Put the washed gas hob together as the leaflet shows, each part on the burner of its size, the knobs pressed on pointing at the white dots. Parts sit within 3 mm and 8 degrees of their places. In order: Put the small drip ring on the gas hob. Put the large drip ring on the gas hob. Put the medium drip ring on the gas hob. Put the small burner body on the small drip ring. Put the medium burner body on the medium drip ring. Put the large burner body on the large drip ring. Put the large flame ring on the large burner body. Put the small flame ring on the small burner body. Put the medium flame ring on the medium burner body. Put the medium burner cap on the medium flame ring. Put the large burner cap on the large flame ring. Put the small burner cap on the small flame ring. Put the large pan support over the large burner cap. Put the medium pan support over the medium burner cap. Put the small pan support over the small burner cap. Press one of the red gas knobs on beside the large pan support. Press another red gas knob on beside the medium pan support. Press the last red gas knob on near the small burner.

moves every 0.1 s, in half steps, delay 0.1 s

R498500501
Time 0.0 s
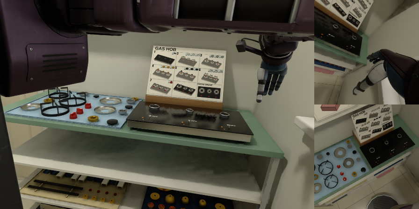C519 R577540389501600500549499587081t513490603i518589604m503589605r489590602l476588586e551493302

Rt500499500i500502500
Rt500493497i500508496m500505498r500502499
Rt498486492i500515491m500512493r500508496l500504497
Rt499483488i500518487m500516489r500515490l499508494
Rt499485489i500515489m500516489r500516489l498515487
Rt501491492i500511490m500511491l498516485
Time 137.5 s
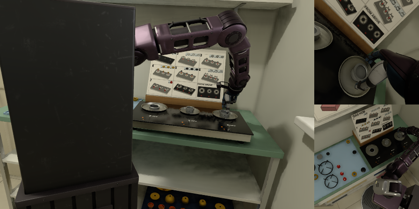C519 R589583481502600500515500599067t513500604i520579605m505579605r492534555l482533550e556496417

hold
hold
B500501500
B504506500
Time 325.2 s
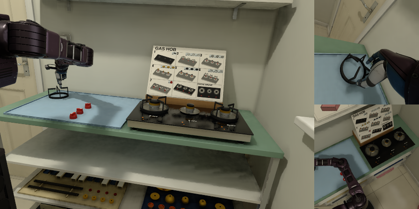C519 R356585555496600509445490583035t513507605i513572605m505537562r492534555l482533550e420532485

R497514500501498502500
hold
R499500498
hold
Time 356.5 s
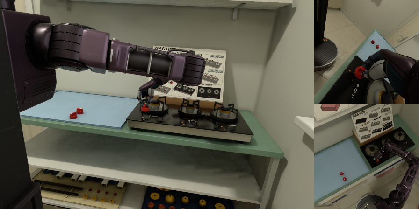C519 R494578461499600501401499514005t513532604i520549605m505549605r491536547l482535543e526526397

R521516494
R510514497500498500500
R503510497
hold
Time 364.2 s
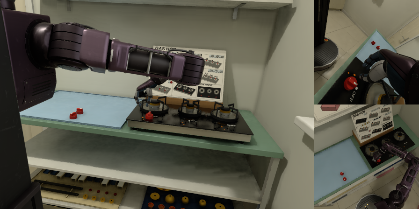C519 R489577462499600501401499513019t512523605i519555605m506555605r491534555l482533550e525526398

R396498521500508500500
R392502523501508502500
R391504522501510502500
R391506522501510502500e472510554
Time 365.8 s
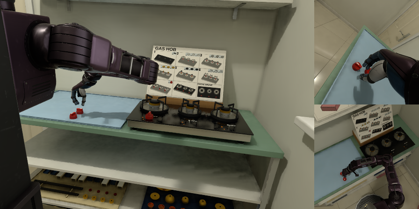C519 R412587478500600502406499533019t512523605i519555605m506555605r491534555l482533550e493538439

R463532505500502500500
R474528503
R486524501
R493516501
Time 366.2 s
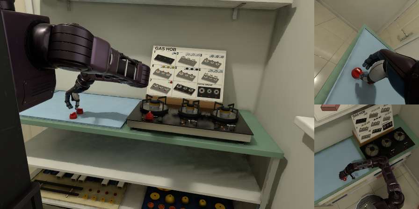C519 R405593479500600501406499534019t512523605i519555605m506555605r491534555l482533550e486542441

hold
hold
hold
R497504500
R497508500
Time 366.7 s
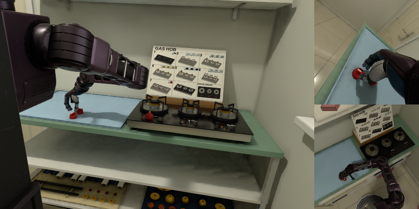C519 R404595480500600502406499534019t512523605i519555605m506555605r491534555l482533550e485543441

R497512500
R499514498
R499516498
R497514497
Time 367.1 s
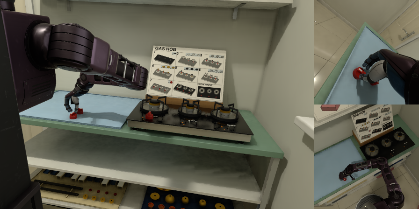C519 R404597480500600502406499534019t512523605i519555605m506555605r491534555l482533550e484544441

R496510498
R497506500
hold
hold
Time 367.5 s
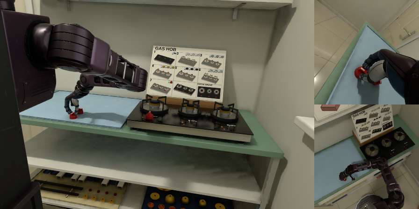C519 R404600480500600502406499534019t512523605i519555605m506555605r491534555l482533550e484545441

hold
Rt500506499i500496500m500495500
hold
Rt500506500m500495500
Rt500504500i500496500m500495500
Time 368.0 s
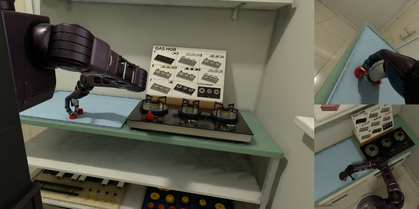C519 R404600480500600502406499534011t512528604i519552605m506551605r491534555l482533550e484546441

Rt500503500i500496500m500495500
Rt500499500i500496500m499500500
Rt501503499i500499500m499498499
Rt501511497i500497499m499495498r500500499l500500499
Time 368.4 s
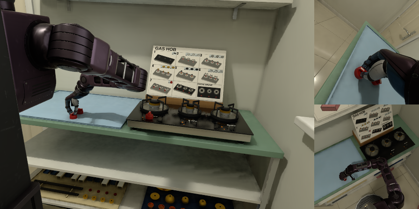C519 R404600480500600502406499534008t512528605i520548605m505549606r491534555l482533550e484545441

Rt502518494i499495498m500492497r500500498l500500498
Rt502519493i499493497m500491496l501500498
Ri498491496m500490495r500500498l501501498
Rr500500498l501501498
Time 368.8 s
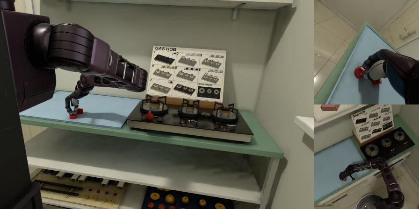C519 R404600480500600502406499534005t513531604i520549605m506548606r491534553l482533548e484545441

R499492498r500500498
R499482498500502500500i499492497r500500498l500500498e507484505
R504466499
R510456500500504500500r500500498l500500498
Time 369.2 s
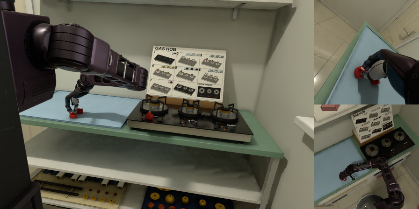C519 R404598480499600502406499535005t513530604i520548605m507548605r491534551l482534546e484545441

R523446502500508500500
R534440503500512500500t502518493r500501498l500500498
R550438508500518500500
R563438513500524500500
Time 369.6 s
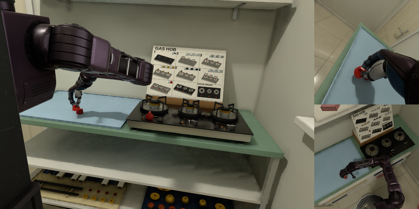C519 R409588481499600502409499540005t513530604i520548605m507548605r491535549l482534544e489539441

R576440518499530498500r500501498l500501499
R587440522499536498500
R593448525500540500500
R596456525500540500500
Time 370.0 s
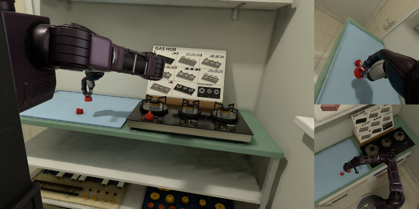C519 R425576485500600502419499559005t513530604i520548605m507548605r491536547l482535542e499533436

R598464526500540497500
R599470523500542497500e544472462
R597476521500542500500
R599476520500542500500
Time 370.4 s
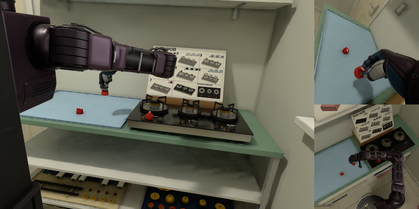C519 R444570490501600502438499578005t513530604i520548605m507548605r491536547l482535542e508528428

R601478516500542500500
R602480515500542497500
R601484510502542499500
R602486505502542499500
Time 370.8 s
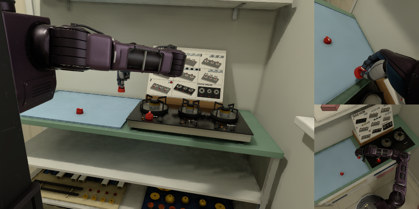C519 R463566494501600501462499592005t513530604i520548605m507548605r491536547l482535542e515525421

R604488501500542500500
R606488497499542498500e524484460
R603492493499540498500
R602494492502540499500
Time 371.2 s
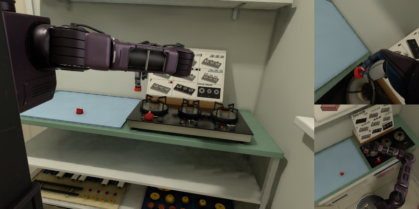C519 R484564495501600501489499599005t513530604i520548605m507548605r491536547l482535542e520523413

R599496489502542499500
R600494486500542500500
R601496482499542498500
R602498479499542498500
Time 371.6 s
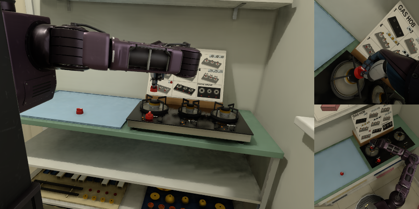C519 R504563493501600501516499599005t513530604i520548605m507548605r491536547l482535542e523522406

R601498475502542499500
R599496473502542499500
R593498468500540500500t503518493i498493498m498490495
R589500466499542498500e508490475
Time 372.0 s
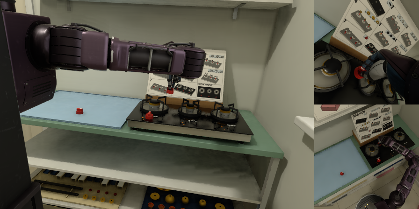C519 R524563489502600501543499590005t513530604i520548605m507548605r491536547l482535542e526521400

R586500463499542498500
R585498462502542499500
R587500458502542499500
R584504457502542499500
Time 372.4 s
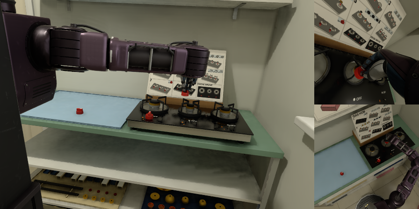C519 R542563482502600500566499575005t514531604i519549606m505547605r491536547l482535542e527520395

R581504454499542498500
R579504454499540498500
R576506451499542498500t501517493
R572508449500542497500
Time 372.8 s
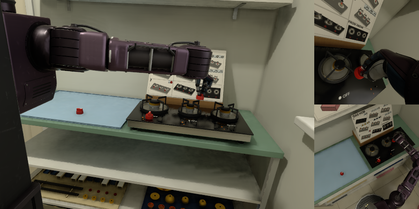C519 R558564474502600499584499554005t514531604i519549606m505547605r491536547l482535542e528520392

R565508447500542497500
R561508445502540499500
R557510446500540500500
R552510447499538498500
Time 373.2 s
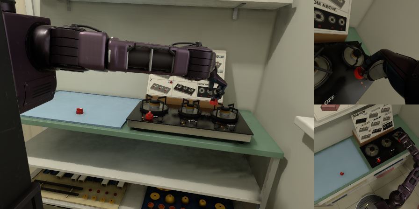C519 R572566463502600499596498530005t514531604i519549606m505547605r491536547l482535542e528520389

R543514452499536498500t500517493i499491496
R537516454499534498500
R533522458500530500500
R531526462499528498500e498500504
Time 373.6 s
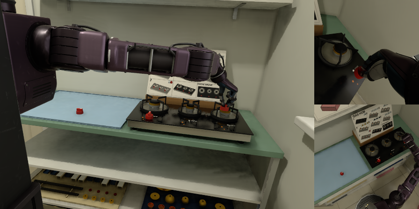C519 R581569454502600498600498506005t513531604i520548605m505547605r491536547l482535542e528521388

R524532470499524498500
R519534476499520498500
R511534486500512500500
R508532491500508500500
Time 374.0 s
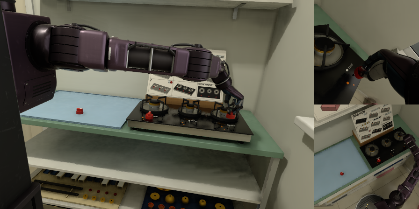C519 R587576448502600498600498491005t513531604i520548605m505547605r491536547l482535542e528521390

R502526496
R500520497
R499510498
hold
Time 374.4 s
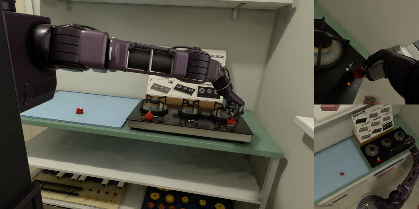C519 R588581448502600498599498489005t513531604i520548605m505547605r491536547l482535542e528523391

hold
hold
R494500502502498499500t500517494i499493498m499491496
R493502504502496499500
R494504505500494500500
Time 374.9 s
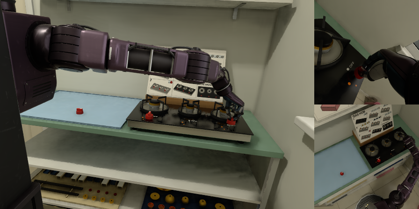C519 R587581448502600498599498489005t513531604i520549605m505547605r491536547l482535542e527523391

R495506504
R495508504500496500500
R496508501
R497506500
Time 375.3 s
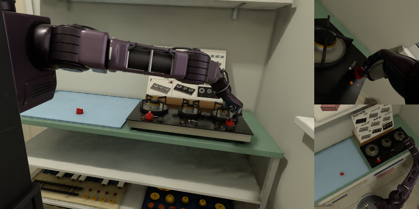C519 R587583449502600498600498492005t513531604i520549605m505548606r491536547l482535542e527524391

R497506500
R497506500
R496504498
R496502498
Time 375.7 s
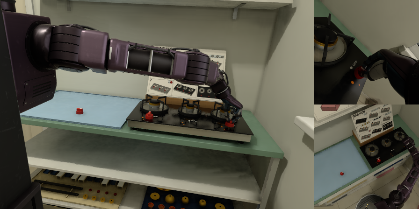C519 R587584449502600498600498493005t513531604i520549605m505548606r491536547l482535542e527524392

hold
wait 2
R497500500500502500500
R498504501500504500500
R498506501500504500500
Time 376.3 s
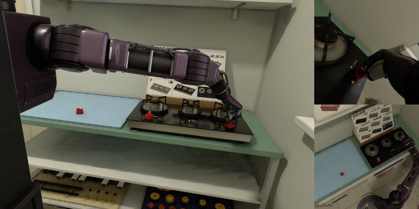C519 R587585449502600498600498492005t513531604i520549605m505548606r491536547l482535542e527525391

R497508500t500517493i498492497m500490495
R499508498
R497508500
R497508500
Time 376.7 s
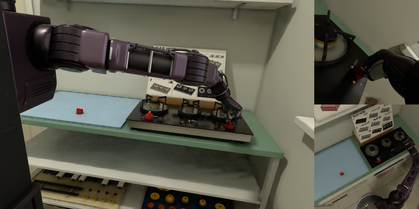C519 R587586449502600498600498490005t512531604i520548605m505548606r491536547l482535542e527525393

R497510500
R497512500
R497516500
R497518500
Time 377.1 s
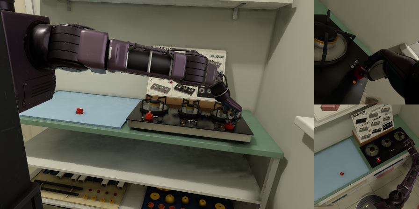C519 R587586449502600499600497490004t512531604i520548605m506548605r491536547l482535542e527526393

R497520500
Rt502517493m499491496
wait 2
R497514500
R497510500
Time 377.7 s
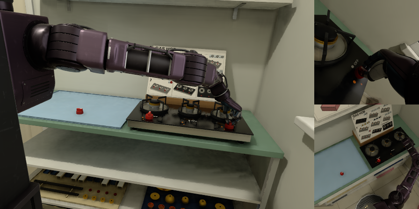C519 R587587449503600499600497490004t512531604i520549605m506548605r491536547l482535542e527526393

R497504500
R499500498
R497498500
R497496500
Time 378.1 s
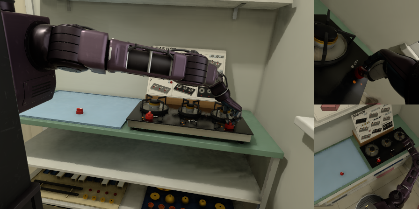C519 R587586449502600498600498490005t513531604i520549605m506548605r491536547l482535542e527526393

R497494500
hold
R497494500
hold
